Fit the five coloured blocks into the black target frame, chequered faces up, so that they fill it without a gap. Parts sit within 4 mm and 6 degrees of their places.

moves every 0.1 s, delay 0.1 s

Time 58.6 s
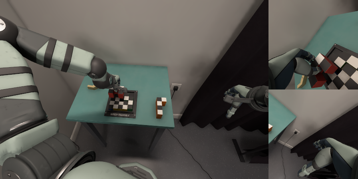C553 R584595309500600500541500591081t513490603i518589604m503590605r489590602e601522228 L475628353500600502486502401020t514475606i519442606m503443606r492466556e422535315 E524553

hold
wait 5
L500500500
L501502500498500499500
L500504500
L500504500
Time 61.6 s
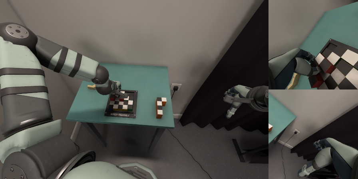C553 R584595308500600500541500591081t513490603i518589604m503590605r489590602e600522228 L476641353501600500486500401020t514475606i519442606m503443605r492466556e425542320 E524553

hold
hold
Lt497506499i500495500m500495500
Lt496511499i500493500m500494500
L500500499t497512499
Lt498513499i500496500m500495500
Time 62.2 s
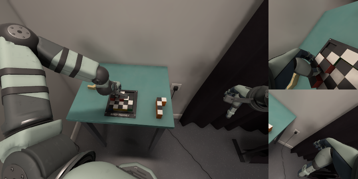C553 R584595309500600500541500591081t513490603i518589604m503590605r489590602e600522228 L476641353501600500486500401030t511481605i519437606m503439605r492466556e425543321 E524553

Lt499502500i499500500m500499500
Lt499496500
Lt500493500i499501499
Li500501499m500501500
Lt500497500
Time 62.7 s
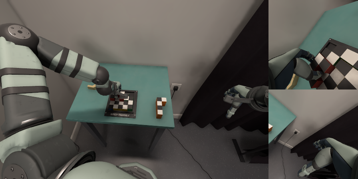C553 R584595308500600500541500591081t513490603i518589604m503590605r489590602e600522228 L476641353501600500486500401034t510483605i518437606m503437605r492466556e425543321 E524553

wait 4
Rr500499500
Ri501500500m501500500r500483501
Ri502500500r501456489
Rm502500500r502447464
Rr502463455
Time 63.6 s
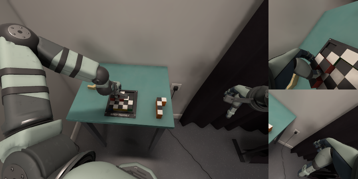C553 R584595308500600500541500591081t513490603i519589604m504590605r490570602e600522228 L476641353501600500486500401031t510481605i518437605m503438605r492466556e425543321 E524553

Rr501486465
hold
Rr500500495
R499500499500499500500t500501500i500496501m500498500
R495502501500495501500t500505501i500492501m500495500 L499492499
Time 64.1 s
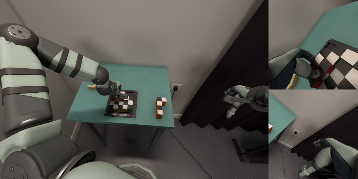C553 R584595309500600500541500591081t513489603i520589604m505590605r491533556e601522228 L476641353501600500486500401031t510481605i518437605m503438605r492466556e425543321 E524553

R490504504501489501500t500508501i500490501m500492500 L499482499
R482507508501480502500t500510501i500489500m500490500 L499468500
R474511511501473504500t500511500i500490500m500489500 L497457501500501500500e484481481
R471513513500469505500t500511500i500489500m500489500 L491452506499505500500e470488475
R470513514500468504500t500511500i500495500m500489500 L484456513499510500500
